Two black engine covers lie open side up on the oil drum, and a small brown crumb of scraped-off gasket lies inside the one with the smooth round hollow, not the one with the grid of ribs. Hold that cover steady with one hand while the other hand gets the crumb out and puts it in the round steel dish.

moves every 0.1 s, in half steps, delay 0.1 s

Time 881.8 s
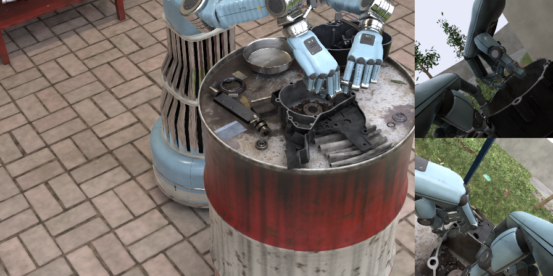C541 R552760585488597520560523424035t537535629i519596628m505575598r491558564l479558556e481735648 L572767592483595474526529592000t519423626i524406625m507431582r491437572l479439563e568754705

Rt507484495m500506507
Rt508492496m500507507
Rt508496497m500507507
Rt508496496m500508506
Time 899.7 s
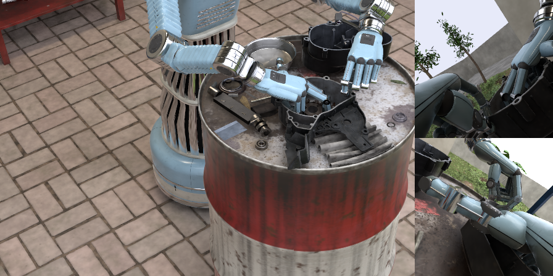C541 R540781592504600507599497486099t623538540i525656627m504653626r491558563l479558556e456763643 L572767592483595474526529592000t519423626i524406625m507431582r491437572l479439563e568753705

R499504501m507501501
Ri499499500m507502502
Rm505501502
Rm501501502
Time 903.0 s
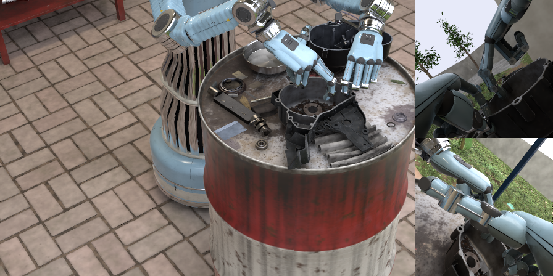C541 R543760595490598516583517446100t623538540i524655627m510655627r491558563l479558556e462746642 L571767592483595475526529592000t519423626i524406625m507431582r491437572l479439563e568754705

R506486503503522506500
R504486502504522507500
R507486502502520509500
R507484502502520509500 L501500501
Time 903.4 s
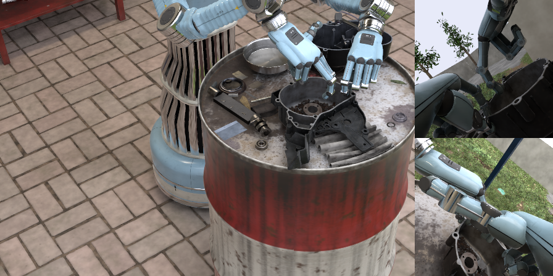C541 R545757595488597520572522434100t623538540i524655627m510655627r491558563l479558556e466742643 L571767592483595474526529592000t519423626i524406625m507431582r491437572l479439563e568754705

R506484503502522509500
R506486503502522509500
R506486503501520507500
R504486502503518506500
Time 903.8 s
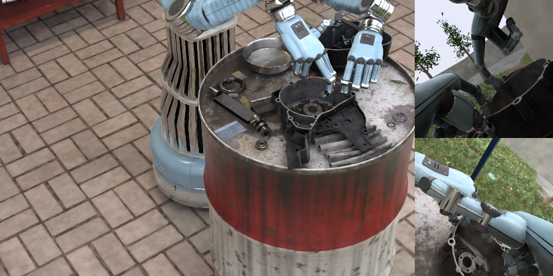C541 R546754596486596524559528424100t623538540i524655627m510655627r491558563l479558556e472736645 L572767592483595474526529592000t519423626i524406625m507431582r491437572l479439563e568754705

R504490502503516506500
R501494501
L499498501
hold
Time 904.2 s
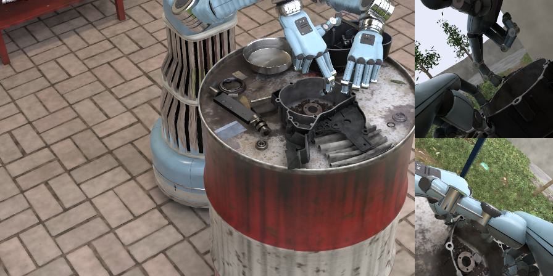C541 R546753596485595526552530420100t623538540i524655627m510655627r491558563l479558556e475734646 L571767592483595474526529592000t519423626i524406625m507431582r491437572l479439563e568754705

hold
hold
hold
hold
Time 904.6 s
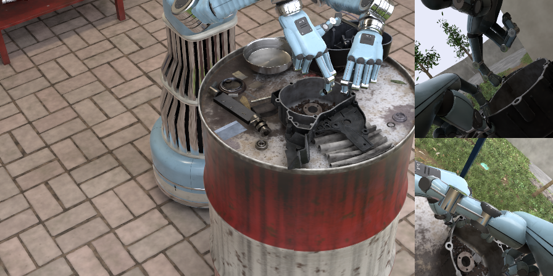C541 R546753596485595526552530420100t623538540i524655627m510655627r491558563l479558556e475734646 L571767592483595474526529592000t519423626i524406625m507431582r491437572l479439563e568754705

hold
hold
hold
hold
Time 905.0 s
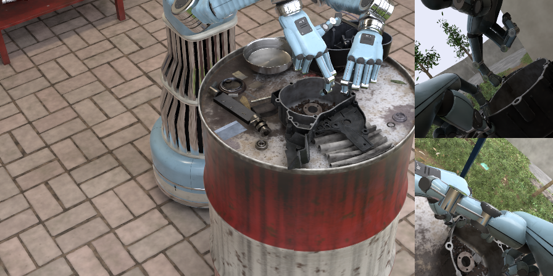C541 R546753596485595526552530420100t623538540i524655627m510655627r491558563l479558556e475734646 L571767592483595474526529592000t519423626i524406625m507431582r491437572l479439563e568754705

hold
hold
hold
hold
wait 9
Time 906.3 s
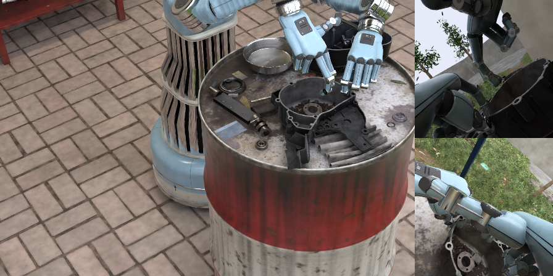C541 R546753596485595526552530420100t623538540i524655627m510655627r491558563l479558556e475734646 L571767592483595474526529592000t519423626i524406625m507431582r491437572l479439563e568754705

hold
hold
hold
hold
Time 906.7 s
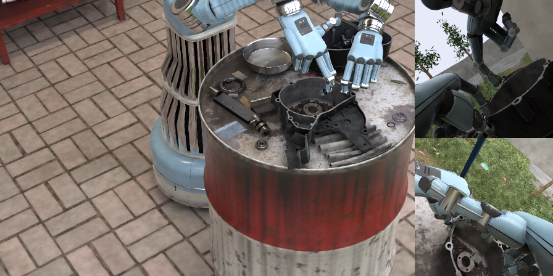C541 R546753596485595526552530420100t623538540i524655627m510655627r491558563l479558556e475734646 L571767592483595474526529592000t519423626i524406625m507431582r491437572l479439563e568754705

hold
hold
hold
hold
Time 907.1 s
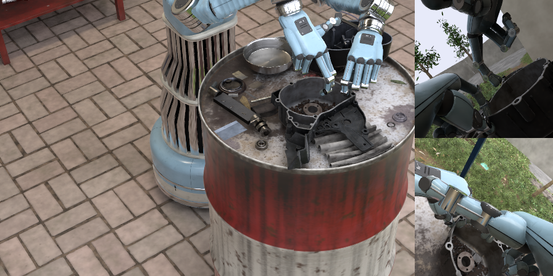C541 R546753596485595526552530420100t623538540i524655627m510655627r491558563l479558556e475734646 L571767592483595474526529592000t519423626i524406625m507431582r491437572l479439563e568754705

hold
hold
hold
hold
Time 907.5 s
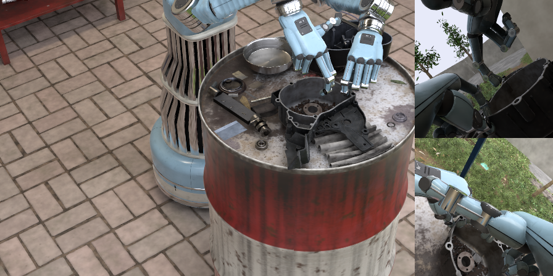C541 R546753596485595526552530420100t623538540i524655627m510655627r491558563l479558556e475734646 L571767592483595474526529592000t519423626i524406625m507431582r491437572l479439563e568754705

hold
hold
hold
hold
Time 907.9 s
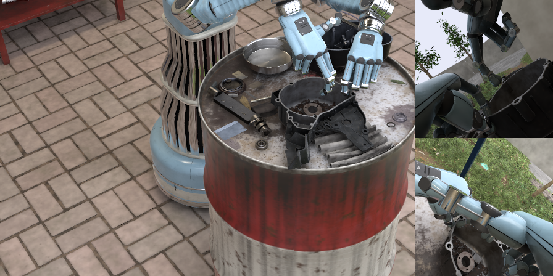C541 R546753596485595526552530420100t623538540i524655627m510655627r491558563l479558556e475734646 L571767592483595474526529592000t519423626i524406625m507431582r491437572l479439563e568754705

hold
hold
hold
hold
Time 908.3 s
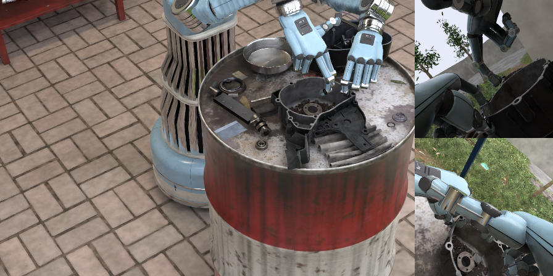C541 R546753596485595526552530420100t623538540i524655627m510655627r491558563l479558556e475734646 L571767592483595474526529592000t519423626i524406625m507431582r491437572l479439563e568754705

hold
hold
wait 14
Ri501493501m497488502
Ri502487504m497487503
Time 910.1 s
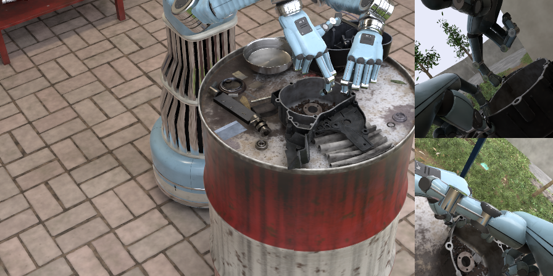C541 R546753596485595526552530420100t623538540i524655627m510655627r491558563l479558556e475734646 L571767592483595474526529592000t519423626i524406625m507431582r491437572l479439563e568754705

Ri505486504m499487502
Ri504486503m500487501
Ri502486503m501487501
Ri500487502m500487500
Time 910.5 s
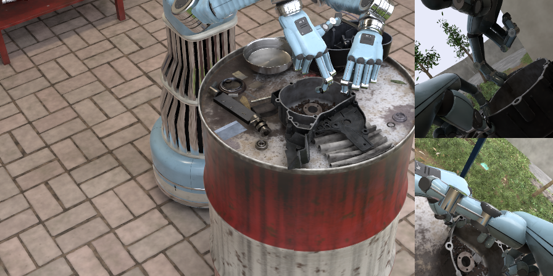C541 R546753596485595526552530420083t623538540i529637631m508637629r491558563l479558556e475734646 L571767592483595474526529592000t519423626i524406625m507431582r491437572l479439563e568754705

Ri499487501m500487500
Ri498487501m499487499
Ri498487500m499488499
Ri498487499m499488498
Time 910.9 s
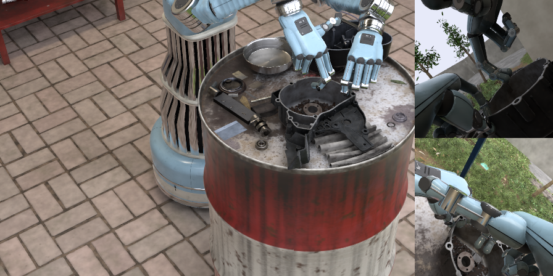C541 R546753596485595526552530420064t623538540i527619633m507619629r491558563l479558556e475734646 L571767592483595474526529592000t519423626i524406625m507431582r491437572l479439563e568754705

Rm500489499
Ri499494498m500490499
Ri499495498m500491500
Ri499496498
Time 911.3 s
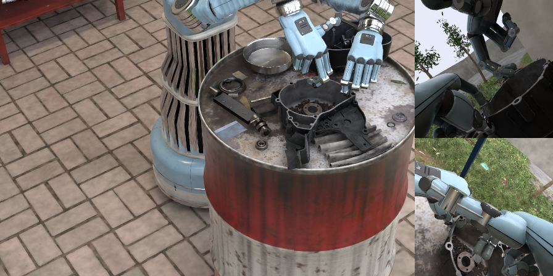C541 R546753596485595526552530420053t623538540i526609632m507607628r491558563l479558556e475734646 L571767592483595474526529592000t519423626i524406625m507431582r491437572l479439563e568754705

Ri499496498
Ri500497498
Ri500497497
Ri500498498
hold
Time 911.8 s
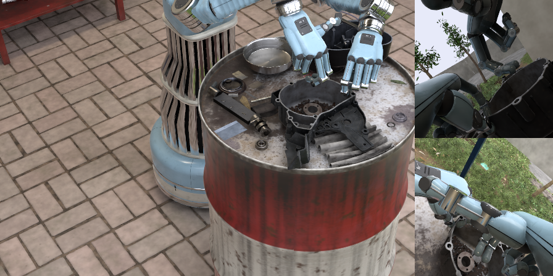C541 R546753596485595526552530420048t623538540i525603627m507603628r491558563l479558556e475734646 L571767592483595474526529592000t519423626i524406625m507431582r491437572l479439563e568754705

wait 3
R501502499497492497500
R504504496497482494500
R505504493499478493500 L500498500
R505504493498476491500
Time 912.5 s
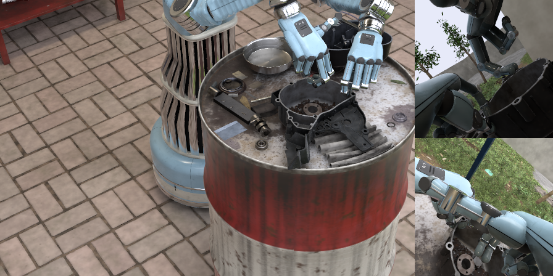C541 R547754595485596523562527426048t623538540i525603627m507603628r491558563l479558556e474736645 L572767592483595474526529592000t519423626i524406625m507431582r491437572l479439563e568754705

R503506492496476493500
R503506492496476493500
R505504493498476491500
R505504493498474491500
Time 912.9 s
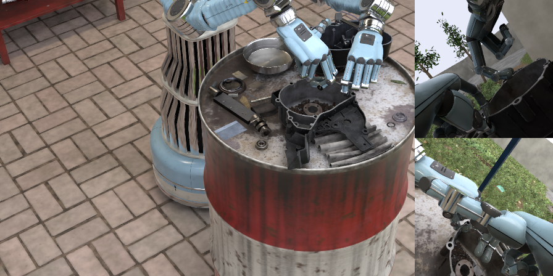C541 R548755593487597518576522439048t623538540i525603627m507603628r491558563l479558556e471738644 L572767592483595474526529592000t519423626i524406625m507431582r491437572l479439563e568754705

R503506495496476493500
R503508494495476491500
R500512494496476490500
R499516496498478489500
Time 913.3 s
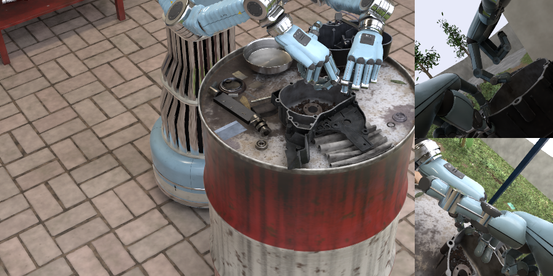C541 R549757591490599513588515454048t623538540i525603627m507603628r491558563l479558556e470741644 L571767592483595474526529592000t519423626i524406625m507431582r491437572l479439563e568754705

R499518499495478488500
R497520500495478488500
R499520499495478488500
R499522499495478488500
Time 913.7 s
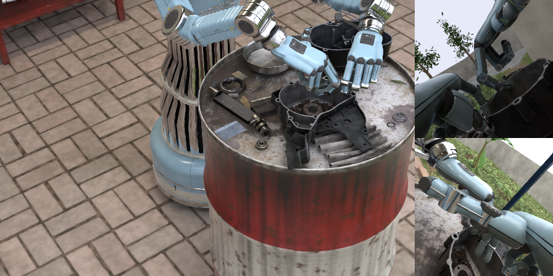C541 R549762590498600508596504471048t623538540i525603627m507603628r491558563l479558556e467746643 L572767592483595474526529592000t519423626i524406625m507431582r491437572l479439563e568754705

R500530500494480487500
R501538501494482484500
R501542501494486484500
R504540502494492487500
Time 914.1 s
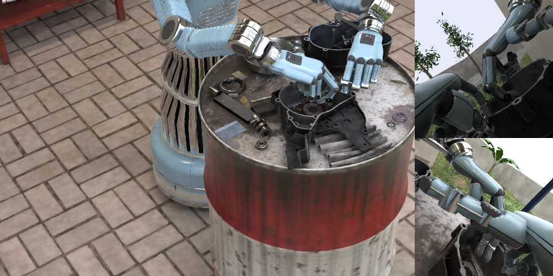C541 R550771590508600503598492483048t623538540i525603627m507603628r491558563l479558556e464755643 L572767592483595474526529592000t519423626i524406625m507431582r491437572l479439563e568754705

R511534501495496491500
R517528501499498496500
R513522502501500501500
R510518505501500507500
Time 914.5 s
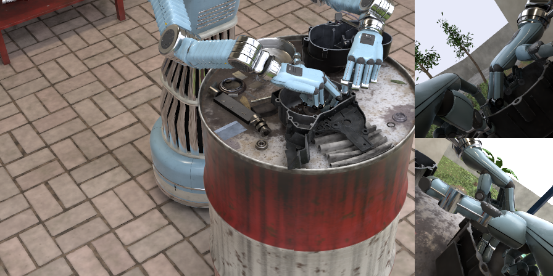C541 R552776590511599502598490485048t623538540i525603627m507603628r491558563l479558556e465760644 L572767592483595474526529592000t519423626i524406625m507431582r491437572l479439563e568754705

R506510503500500508500
R503506503501500510500
R500504503502500509500
R500504503501500507500
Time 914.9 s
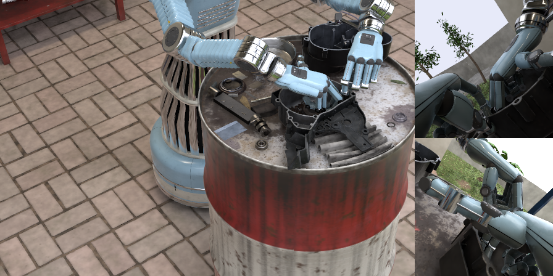C541 R553778590503600503599497485048t623538540i525603627m507603628r491558563l479558556e467757644 L572767592483595474526529592000t519423626i524406625m507431582r491437572l479439563e568754705

R500500503500500506500
R500500503
Rm500501499
hold
Rm499501499
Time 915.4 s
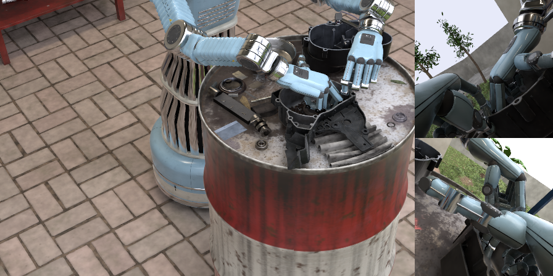C541 R553779591501600503599499485049t623538540i525603627m507604627r491558563l479558556e468756644 L572767592483595474526529592000t519423626i524406625m507431582r491437572l479439563e568754705

R500500500
Rm500499500
R501500499501500501500
Rm501499501
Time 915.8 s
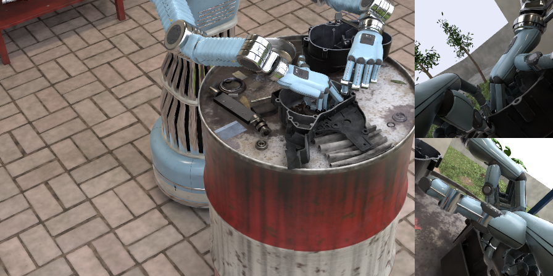C541 R553779590501600504599499485048t623538540i525603627m506603627r491558563l479558556e469756644 L571767592483595474526529592000t519423626i524406625m507431582r491437572l479439563e568754705

R500500500
Rm501500502
Rm500500501
Rm499500500
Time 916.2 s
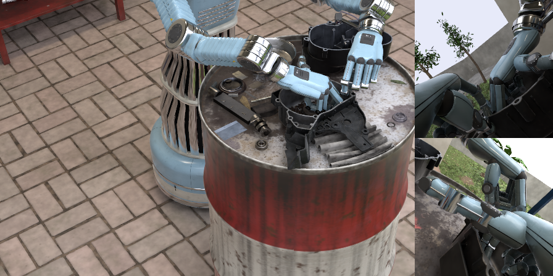C541 R553779590501600504599500485048t623538540i525603627m507603628r491558563l479558556e469756644 L572767592483595474526529592000t519423626i524406625m507431582r491437572l479439563e568754705

Rm499500499
hold
R499500501m500501499
R499502501m500502499
Rm500502499
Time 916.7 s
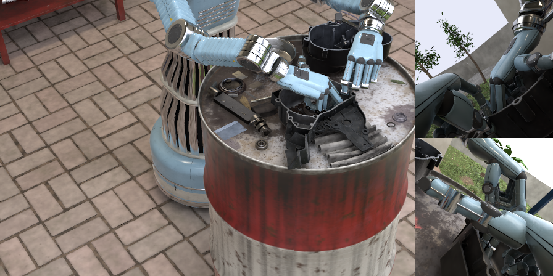C541 R553779590501600504599500485048t623538540i525603627m506603627r491558563l479558556e469756644 L572767592483595474526529592000t519423626i524406625m507431582r491437572l479439563e568754705

R501502501
R501502501
R501504501m501500501
hold
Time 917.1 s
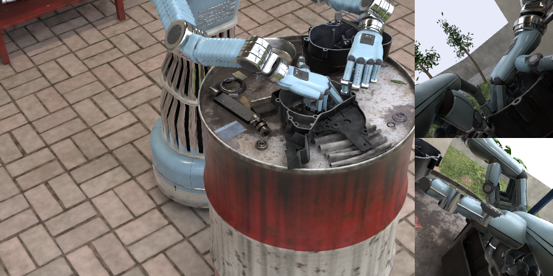C541 R553780590501600503599499485049t623538540i525603627m507604627r491558563l479558556e468757644 L572767592483595474526529592000t519423626i524406625m507431582r491437572l479439563e568754705

Rm500499502
hold
Ri500501501m499499500
hold
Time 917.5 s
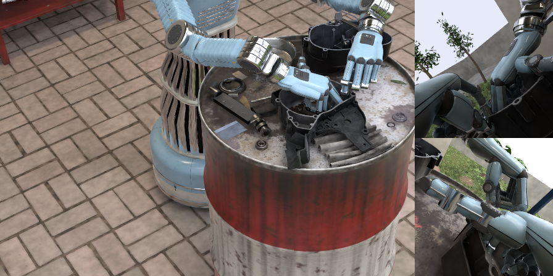C541 R553780590501600504599500485048t623538540i525603627m507603628r491558563l479558556e469756644 L572767592483595474526529592000t519423626i524406625m507431582r491437572l479439563e568754705

R499502501i500502502m499500498
Rm499501497
R499504501499500499500m500501497
R499506501m500502499
R497508500501500499500i501501500m501503501
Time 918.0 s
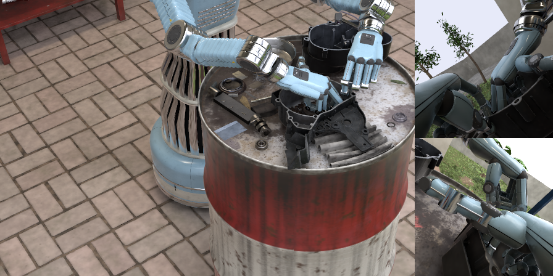C541 R553780591502600503599498485048t623538540i525603628m506603625r491558563l479558556e468757644 L571767592483595474526529592000t519423626i524406625m507431582r491437572l479439563e568754705

R496510501501500499500m501502503
Ri501501499m501500503
R497510503500500500500i501500500
Ri500498500m500498500
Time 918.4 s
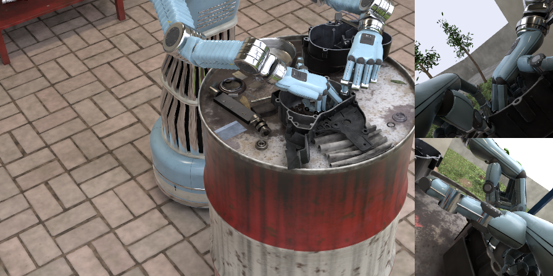C541 R552780590504600503599497485050t623538540i525604627m507605628r491558563l479558556e467759644 L571767592483595474526529592000t519423626i524406625m507431582r491437572l479439563e568754705

Ri499498501m499498499
Ri498497502m499498498
R499508501i498496502m499499499
R499508501i498495502
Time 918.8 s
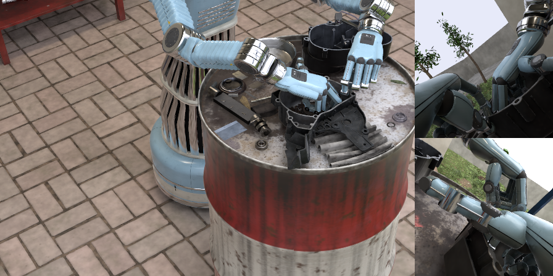C541 R553780591504600503599496485048t623538540i524603627m506603627r491558563l479558556e467759644 L571767592483595474526529592000t519423626i524406625m507431582r491437572l479439563e568754705

R499510501i499496502
R499510501i500498502m501501501
R498510504i502500501
R498512504i503502500 L501500501
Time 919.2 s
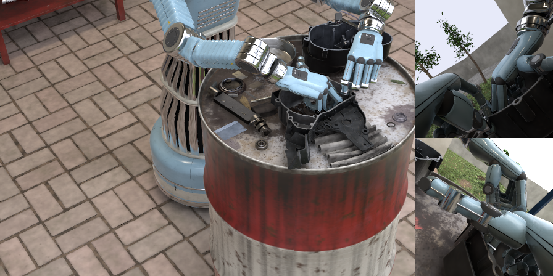C541 R553779591504600503599496485047t623538540i524601629m506603627r491558563l479558556e467759644 L571767592483595474526529592000t519423626i524406625m507431582r491437572l479439563e568754705

R498512504i503505498
Ri503505498 L500500500
Ri502507498
Ri500506501m499499499
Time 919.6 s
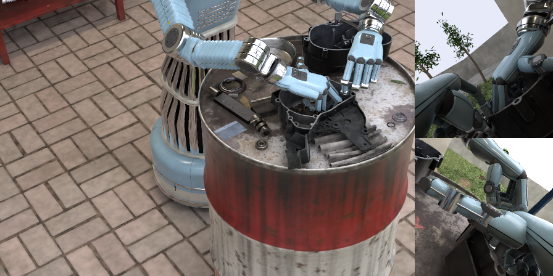C541 R553780591504600503599497485049t623538540i527604625m507604627r491558563l479558556e467759644 L571767592483595474526529592000t519423626i524406625m507431582r491437572l479439563e568754705

Ri498504502m499498499
Ri497497503m499497499
Ri497495503m499497499
Ri497495502
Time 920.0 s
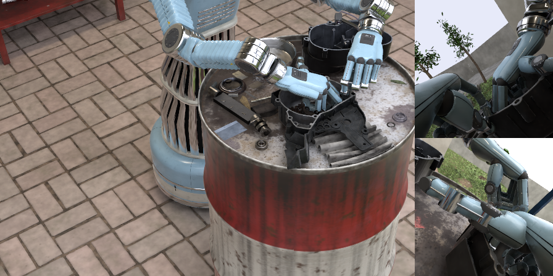C541 R553780592504600503599497485049t623538540i525604626m506603627r491558563l479558556e467759644 L571767593483595474526529592000t519423626i524406625m507431582r491437572l479439563e568754705

Ri499494502m500498500
Ri500496502m502499501
R499506499i502498502m502500501 L500498500
R497504497i503501501m502502501
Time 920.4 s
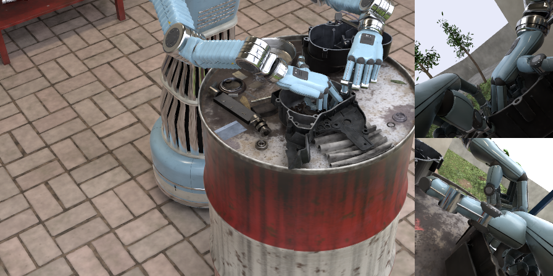C541 R554780592504600503599496485046t623538540i523601628m507602627r491558563l479558556e467759644 L572767593483595474526529592000t519423626i524406625m507431582r491437572l479439563e568754705

R497500497i503503499m501503500
R497498500499500499500i503505498m500502500
R499492499499500496500i501505497m499500499
R497486497499500493500i499502499
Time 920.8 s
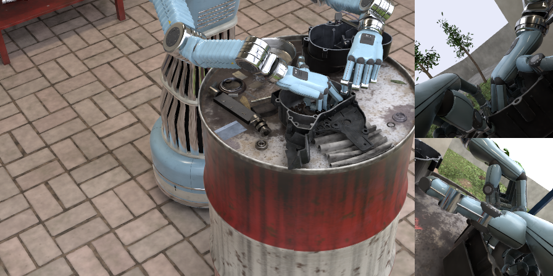C541 R553779591505600503599496485049t623538540i527604627m508604628r491558563l479558556e467759644 L571767592483595474526529592000t519423626i524406625m507431582r491437572l479439563e568754705

R494480497499500490500i498499500
R490476495499502490500i498497501 L500500500
R483462496500502497500
R480452499504504507500e493458493
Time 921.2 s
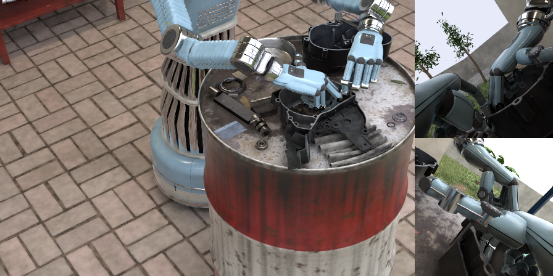C541 R552775590511599503598490484049t623538540i525604627m507603627r491558563l479558556e464758643 L572767592483595474526529592000t519423626i524406625m507431582r491437572l479439563e568754705

R487446501506508513500
R493448501508514517500
R500462503506518516500
R500472503505520512500
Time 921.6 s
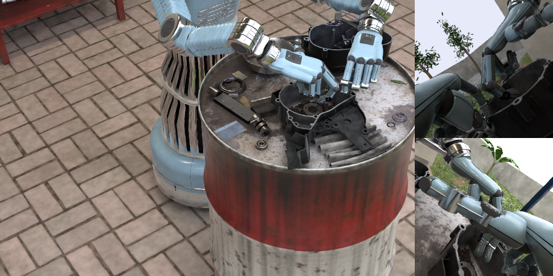C541 R549763590500600507597502474048t623538540i525603627m507603627r491558563l479558556e466747643 L572767592483595474526529592000t519423626i524406625m507431582r491437572l479439563e568754705

R500478503505522512500
R503478503505522512500
R503480503504520510500
R500480503504520510500
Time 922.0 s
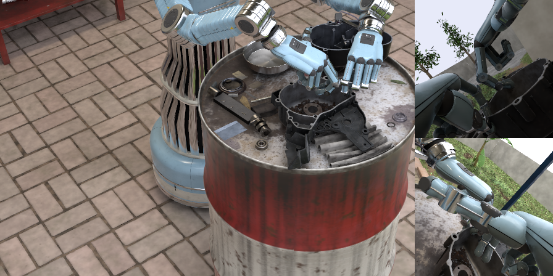C541 R549759591493599512591511459048t623538540i525603627m507603627r491558563l479558556e468742643 L572767592483595474526529592000t519423626i524406625m507431582r491437572l479439563e568754705

R500482506504522510500
R500486506504522510500
R498490507502522509500
R497494508502524509500
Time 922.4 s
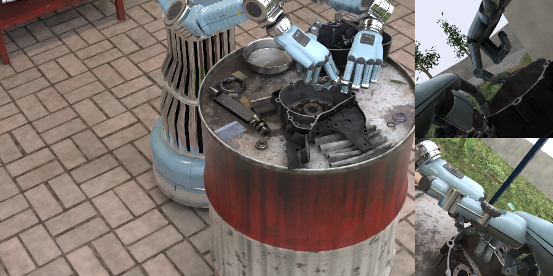C541 R549756592489598516583518447048t623538540i525603627m507603627r491558563l479558556e471739644 L572767592483595474526529592000t519423626i524406625m507431582r491437572l479439563e568754705

R494494508503524506500
R495492510503522506500
R494494508502522509500
R495494510502522509500
